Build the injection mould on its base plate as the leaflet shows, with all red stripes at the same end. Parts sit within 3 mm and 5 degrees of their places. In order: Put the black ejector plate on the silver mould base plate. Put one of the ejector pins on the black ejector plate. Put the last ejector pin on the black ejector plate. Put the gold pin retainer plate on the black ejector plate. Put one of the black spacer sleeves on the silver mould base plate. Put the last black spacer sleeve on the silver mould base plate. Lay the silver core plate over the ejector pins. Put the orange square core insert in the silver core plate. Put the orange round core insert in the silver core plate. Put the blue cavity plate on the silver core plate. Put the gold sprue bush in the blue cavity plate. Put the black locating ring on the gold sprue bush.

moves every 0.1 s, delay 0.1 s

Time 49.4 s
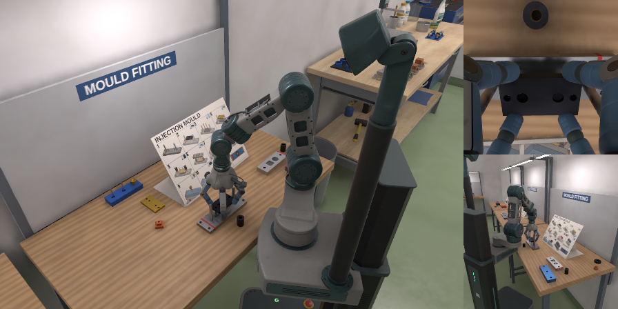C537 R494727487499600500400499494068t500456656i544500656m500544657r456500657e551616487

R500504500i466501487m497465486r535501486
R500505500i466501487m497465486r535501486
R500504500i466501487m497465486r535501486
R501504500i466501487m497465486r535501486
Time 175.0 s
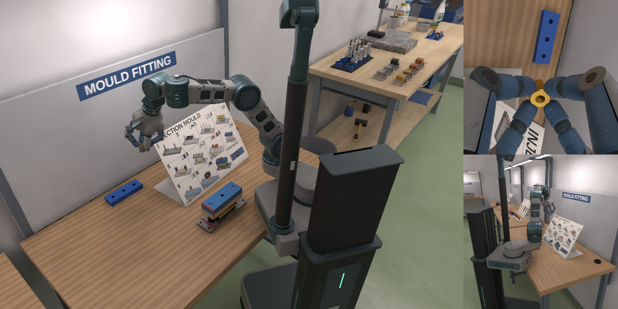C537 R428676505467593515482478596019t500480655i519500655m500518654r481500655e515626508

R542516488492517495500
R542518487492517495500
R542519488493517495500
R543520489494517494500
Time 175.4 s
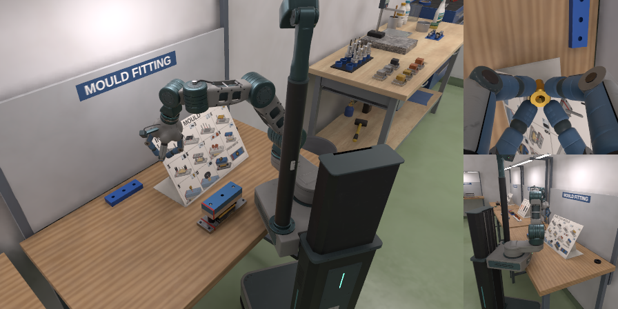C537 R447684499476596513507489599019t500480655i519500655m500518654r481500655e526626512

R543521489494517494500
R543521489494517494500e528514501
R544521489495518494500
R543522488495517494500
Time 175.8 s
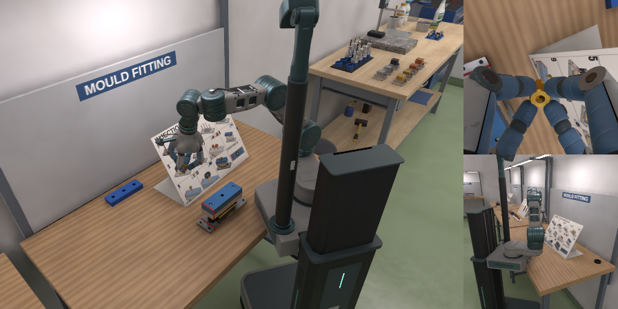C537 R466693495486599510532495594019t500480655i519500655m500518654r481500655e538631512

R538520489496516494500
R535518492497514494500e526501501
R533518492497513494500e524488510
R535518492497514494500e521485512
